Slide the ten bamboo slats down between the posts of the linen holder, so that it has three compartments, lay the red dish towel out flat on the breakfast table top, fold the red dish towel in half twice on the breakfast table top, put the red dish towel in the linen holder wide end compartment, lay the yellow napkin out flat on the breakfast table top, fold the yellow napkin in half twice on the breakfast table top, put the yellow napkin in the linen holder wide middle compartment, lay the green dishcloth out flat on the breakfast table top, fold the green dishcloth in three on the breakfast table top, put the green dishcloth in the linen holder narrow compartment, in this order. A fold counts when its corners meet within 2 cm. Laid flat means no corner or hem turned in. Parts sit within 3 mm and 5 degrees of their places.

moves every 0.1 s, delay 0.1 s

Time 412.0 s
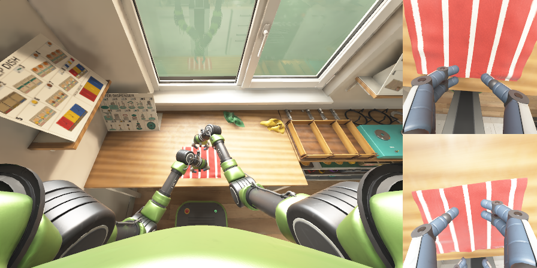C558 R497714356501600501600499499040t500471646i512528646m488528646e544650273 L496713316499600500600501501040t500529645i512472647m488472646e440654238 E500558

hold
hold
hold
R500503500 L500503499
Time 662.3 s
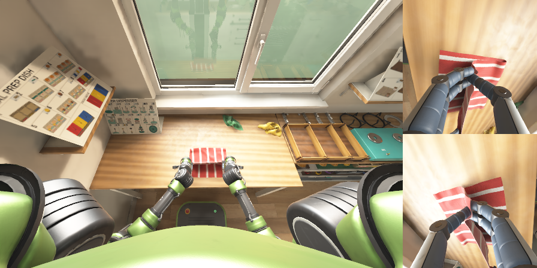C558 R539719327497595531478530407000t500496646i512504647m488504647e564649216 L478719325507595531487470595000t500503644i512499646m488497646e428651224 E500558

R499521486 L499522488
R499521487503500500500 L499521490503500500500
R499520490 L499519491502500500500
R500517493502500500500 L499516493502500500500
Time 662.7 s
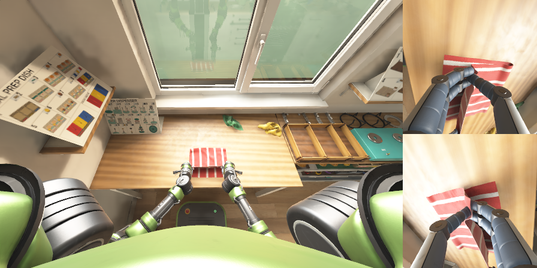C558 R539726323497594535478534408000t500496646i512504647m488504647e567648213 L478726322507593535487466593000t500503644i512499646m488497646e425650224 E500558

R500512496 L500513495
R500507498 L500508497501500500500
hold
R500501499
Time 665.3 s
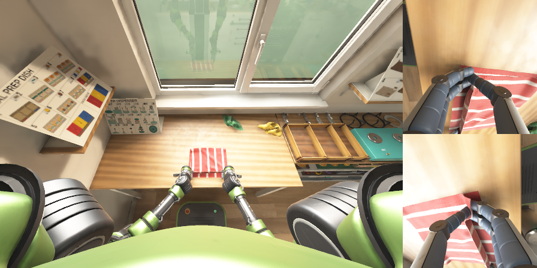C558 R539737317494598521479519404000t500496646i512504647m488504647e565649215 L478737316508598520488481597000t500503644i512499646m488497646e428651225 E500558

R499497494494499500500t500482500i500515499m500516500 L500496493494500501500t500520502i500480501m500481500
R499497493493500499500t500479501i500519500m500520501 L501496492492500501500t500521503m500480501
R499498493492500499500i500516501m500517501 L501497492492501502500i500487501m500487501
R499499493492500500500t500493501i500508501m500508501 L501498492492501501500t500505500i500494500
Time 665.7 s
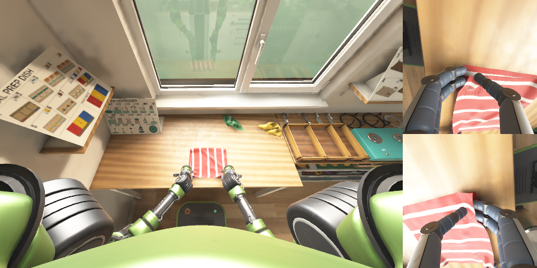C558 R539736315494599515480513403017t500482645i512516646m488516646e565649215 L478736314507599514488486598020t500520645i512483646m488482646e428651225 E500558

R499500493491499501500t500499500m500502500 L500499492492501500500m500499500
R500500492491499501500i500500501 L500499492491501500500t500499500
R501500491491499501500i500499500m500499500 L500500492491501499500
R500500492492499501500 L500500493492501499500
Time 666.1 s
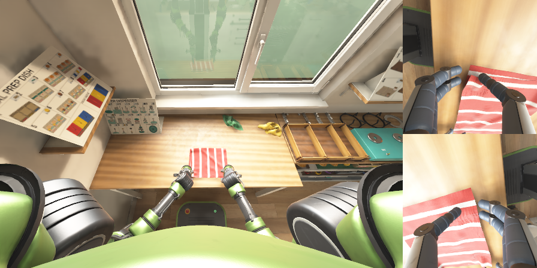C558 R539736313494600506480504402031t500476645i512524647m488524647e564649216 L478736312507600505489495599030t500525645i512477647m488477647e429651225 E500558

R500500493493499502500 L500500493492501499500
R499501494494499502500 L500500495494500499500
R499501495495500501500 L499501496495500500500
R499502496496500501500 L499503496496500500500
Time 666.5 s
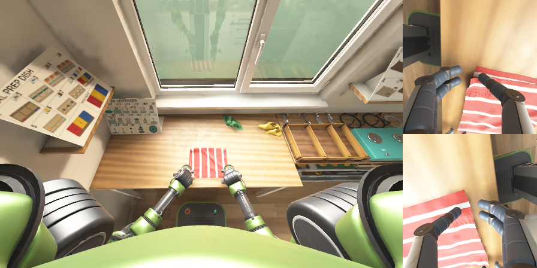C558 R539736310493600497481496402030t500476645i512523647m488523647e562649217 L478736309508600497490504599030t500524646i512477647m488477647e430651226 E500558

R500503497496500501500 L500504497496500500500
R500504498
R500504499498500500500 L501503499498500500500
hold
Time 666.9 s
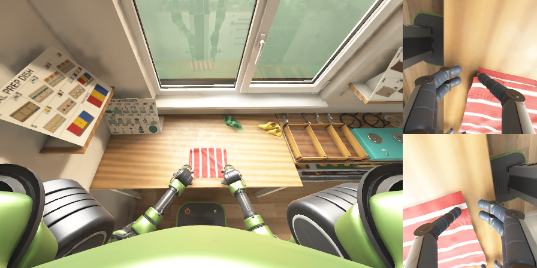C558 R538737309492599493481492402030t500476645i512523647m488523647e562650218 L478737309508599493490508599030t500524646i512477647m488477647e431652227 E500558

R500501499499500500500 L500501499499500500500
hold
hold
hold
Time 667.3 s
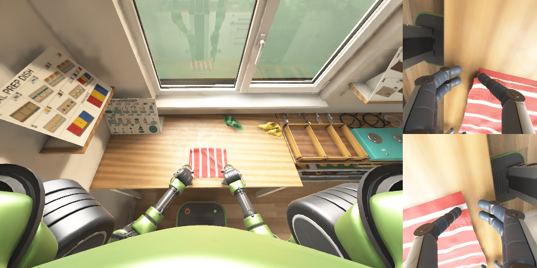C558 R538737309492599492481491402030t500476645i512523647m488523647e561650218 L478737308508599491490509599030t500524646i512477647m488477647e432652227 E500558

L500497500
R501501498t500500501 L500494500
R501502498 L500490501
R500503498 L501489501
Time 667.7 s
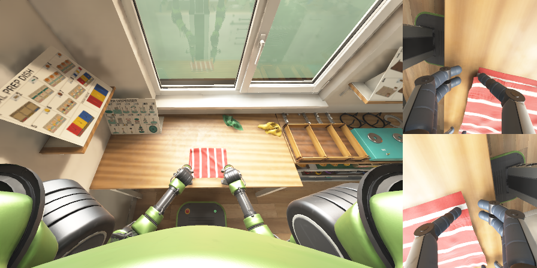C558 R538737309491599492481491402030t500476645i512523647m488523647e561650218 L478736308508599491490510599030t500524646i512477647m488477647e432652227 E500558

L504491502
R500504498 L509494502
L514497503
Rt500499500 L518500504
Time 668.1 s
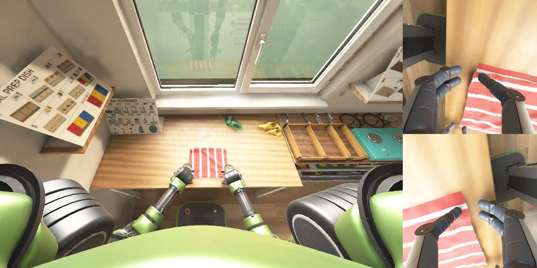C558 R538738309491599493481491402029t500476646i512523647m488523647e561650218 L480734309508599491490510599030t500524646i512477647m488477647e432652227 E500558

R500504498 L515504503
L510507501
L505510499
L502511499
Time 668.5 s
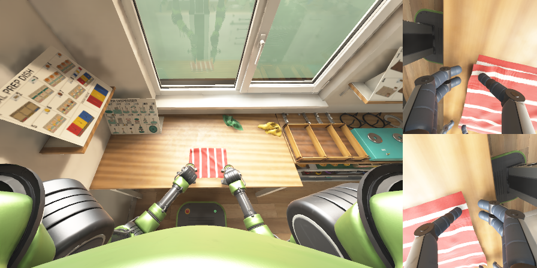C558 R538738309491599493481491402029t500477645i512523647m488523647e561650218 L484735310508599491490510599030t500524646i512477647m488477647e433653231 E500558

Rt500498501 L501508499
hold
L499502499
L497501499
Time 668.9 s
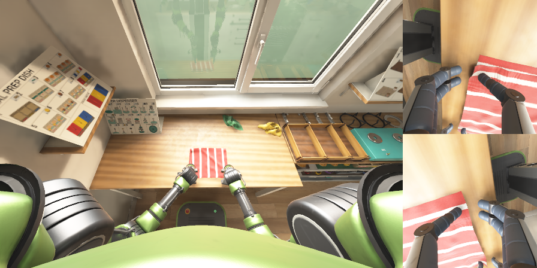C558 R538738309491599493481491402029t500476645i512523647m488523647e561650219 L484737310508599491490509599030t500524646i512477647m488477647e433653232 E500558

L495502499t500501500
Rt500498502 L492501500
L490501500
L488501500
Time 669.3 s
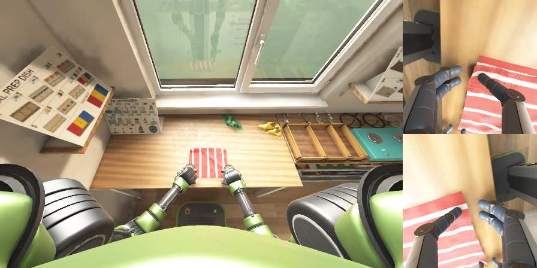C558 R538738309491599493481491402029t500477645i512523647m488523647e561650219 L483738310508599491490509599029t500523645i512477647m488477647e433653231 E500558

Rt500497501 L488501500
L489501500
L492501499t500502500
hold
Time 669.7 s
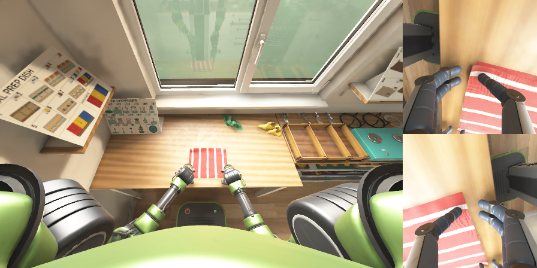C558 R538738310491599493481491402029t500477646i512523647m488523647e561650219 L480737310508599492490509599029t500523645i512477647m488477647e433652229 E500558

hold
Rt500496501 Lt500502501
hold
hold
R501499498t500488501i500508500m500507500 L499497499t500510501i500493500m500493500
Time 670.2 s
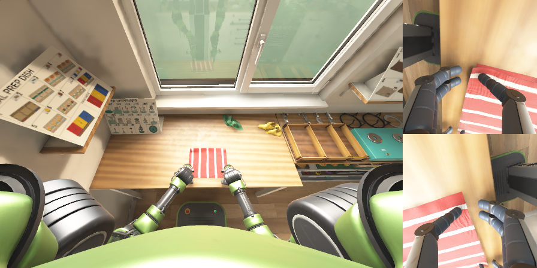C558 R538738309491599493481491402030t500476646i512523647m488523647e561650219 L479737310508599492490509599030t500524645i512477647m488477647e433652229 E500558

R501493498t500486500 L500492500t500512501
R501486500t500486500i500506500m500506500 L500485501t500512500i500494500m500494500
R500479502500500500500 L501478501501500500500t500505500
R497473503505497499500t500502500 L501473501505502499500t500498500
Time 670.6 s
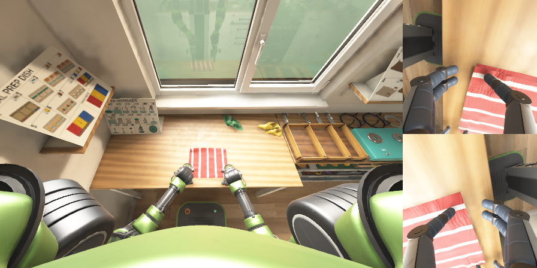C558 R539735309491599492481490402050t500463646i512530647m488530647e562650217 L479735310508599491490509599048t500536646i512470647m488470647e432652228 E500558

R494471503510495499500t500506500 L501471500510504498500t500496500
R491473504513492498500 L501474499513506498500
R489478505514491498500 L500478498515507498500
R488482507514491498500 L499482498515508499500
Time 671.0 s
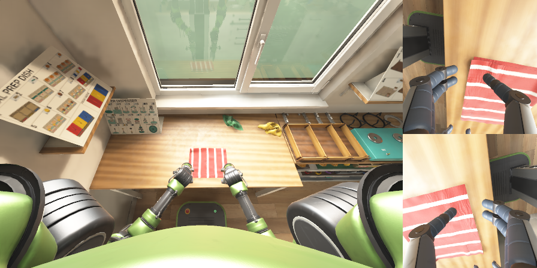C558 R537727310493600501487500401046t500467646i512530647m488530647e564648214 L479726310509600501495500600046t500533646i512470647m488470647e429651224 E500558

R488485509515491499500 L499485499514508499500t500499500
R488486510515490499500 L499486501514509499500
R488487511515489499500 L499487501514509499500
R487487512515489499500 L499487501515510499500
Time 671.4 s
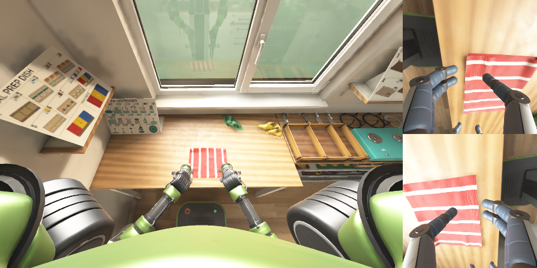C558 R533722314494598516497516401045t500468646i512530647m488530647e568647211 L479721311511598515503484599045t500532646i512470647m488470647e423648218 E500558

R485488513516488499500 L499488500515510499500
R483489513516488499500 L499488500515511499500
R482490513516487500500 L499489501515512499500
R481490514516486500500 L499490501515513499500
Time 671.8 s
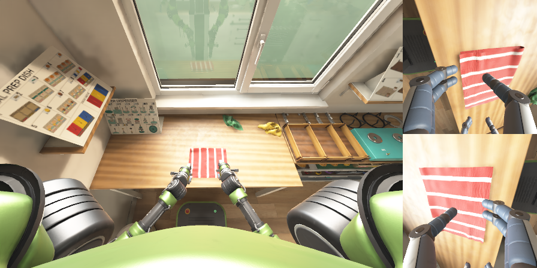C558 R528718318492594532510533406045t500468646i512530647m488530647e572646210 L479717312514594530514468594045t500532646i512470647m488470647e419645214 E500558

R480490515516485500500 L499491501515513500500
R479492516515485500500 L499492500514513500500
R478493518514484501500 L498493500513513500500
R476494519514483501500 L498494500511514500500
